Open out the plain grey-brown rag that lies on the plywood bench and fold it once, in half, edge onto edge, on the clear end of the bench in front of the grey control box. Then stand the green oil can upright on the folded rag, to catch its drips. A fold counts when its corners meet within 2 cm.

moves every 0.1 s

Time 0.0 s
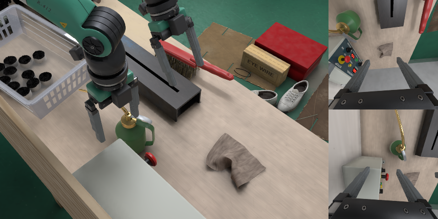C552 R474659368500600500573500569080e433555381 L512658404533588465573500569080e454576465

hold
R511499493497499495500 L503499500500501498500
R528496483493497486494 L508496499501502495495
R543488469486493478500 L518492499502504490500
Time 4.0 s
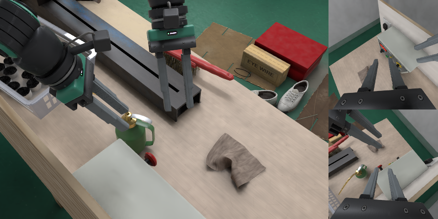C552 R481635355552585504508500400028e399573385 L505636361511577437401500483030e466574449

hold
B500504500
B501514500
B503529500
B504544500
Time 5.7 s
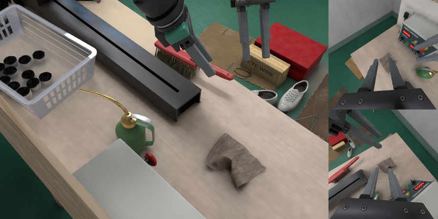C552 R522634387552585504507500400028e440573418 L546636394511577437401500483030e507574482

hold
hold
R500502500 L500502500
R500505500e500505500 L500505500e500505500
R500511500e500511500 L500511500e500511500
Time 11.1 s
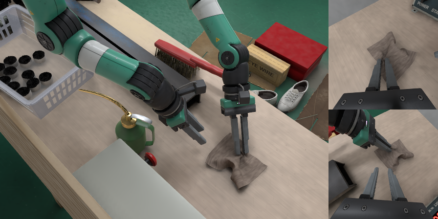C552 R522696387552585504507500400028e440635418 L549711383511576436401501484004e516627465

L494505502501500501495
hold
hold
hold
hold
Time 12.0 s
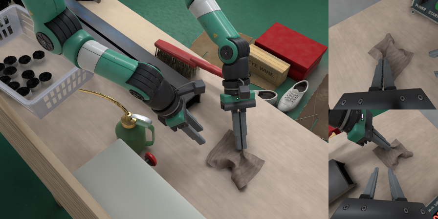C552 R522696387552585504507500400028e440635418 L549707385511577437401500484002e514630469

L515493519
L515500520
L514507518
L512511515
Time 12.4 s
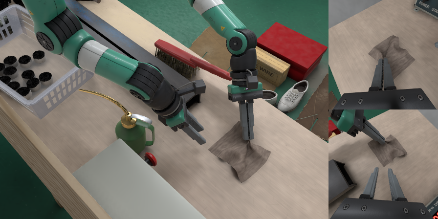C552 R522696387552585504507500400028e440635418 L554707392510577437401500484002e515632474

L508513510
L505513506
L503509503
hold
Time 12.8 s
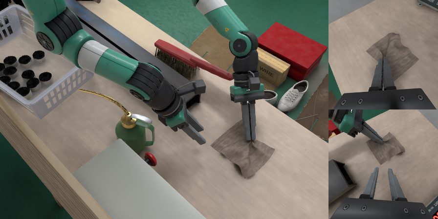C552 R522696387552585504507500400028e440635418 L556711394510576436401500484002e517631473

hold
hold
L500502502501500500513
L500502502501500500523
hold
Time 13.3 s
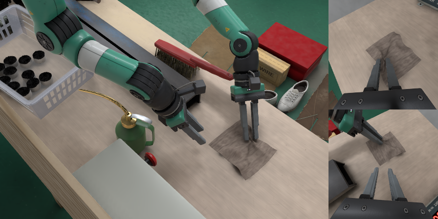C552 R522696387552585504507500400028e440635418 L557711394511577437401500484022e517631473

L500502502500500501515
L500502502
L500502503
L500502503501500500500
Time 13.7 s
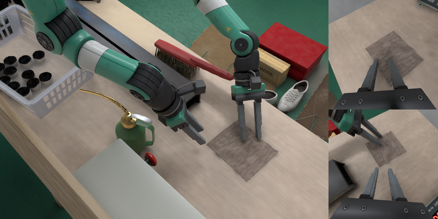C552 R522696387552585504507500400028e440635418 L557711394510576436401500484030e517631473

L500500503
L500492502
L499482503501501500497
L499475507502503500500
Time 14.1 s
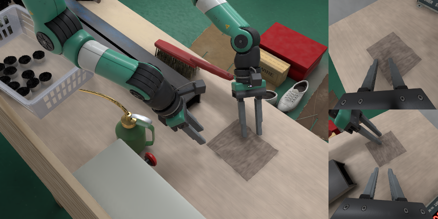C552 R522696387552585504507500400028e440635418 L557707395510577437401500484028e516632475

L497475514503506500500
L496482522505509501500
L494489527506511501500
L494494529507513501500
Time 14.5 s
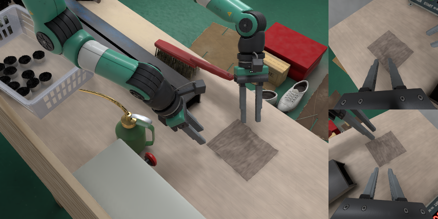C552 R522696387552585504507500400028e440635418 L556701403503581441400500495027e513634480

L494496529507513500500
L495497526507512500500
L496497522506509500500
L497499514504506501500
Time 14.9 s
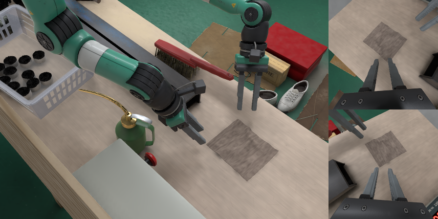C552 R522696387552585504507500400028e440635418 L554699412496585447400500508027e513635483

hold
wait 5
L500500499
hold
hold
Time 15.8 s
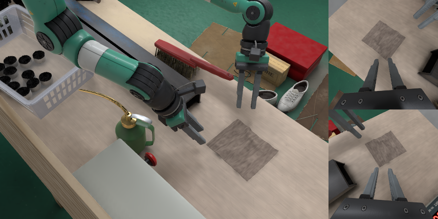C552 R522696387552585504507500400028e440635418 L554700412495585448400500510027e513635483

R509508502500501499500 L497505494499499500500
R519517504 L494511488499498500500
R527525505500502498500 L492516482498497500500
R528526504500502498500 L493518481498497500500
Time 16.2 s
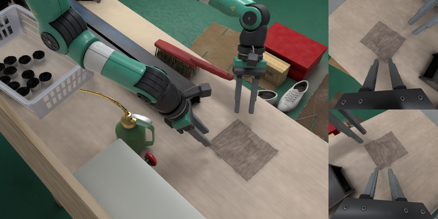C552 R527701388553585503506500400028e444634416 L552703409496585447400500508027e513634482

R521526503500502498500 L494520485
R513524502 L497521491499498500500
R505520501 L499519497
R501515500 L500515499
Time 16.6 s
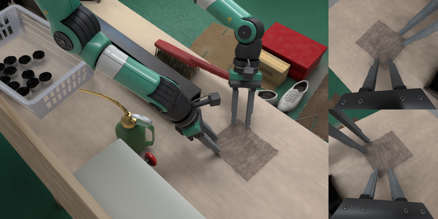C552 R533709389555584502504500400028e451631414 L551710405497584446400500505027e515633479

R500509500 L500509500
R500504500
hold
hold
R499504501500500501490 L498505501501500500490
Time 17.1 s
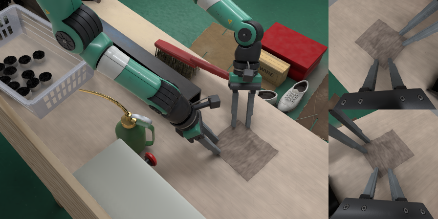C552 R533711389555583502504500400028e452630413 L551711405497583445400500505027e515633478

R500504502500500501490 L498505501501500500490
R500504502500500501490 L497505500501500500490
R499504503500500501490 L497505501501500500491
R498504503 L496505500
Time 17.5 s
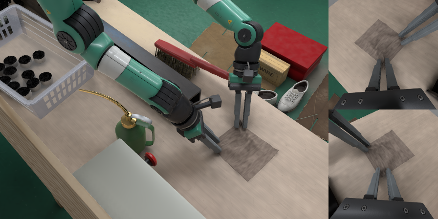C552 R534711389555583502504500400017e453630413 L551711404497583445400499505009e515633478

R499504504500500501491 L497505501501501500495
R498504503500500501495
L496505501
hold
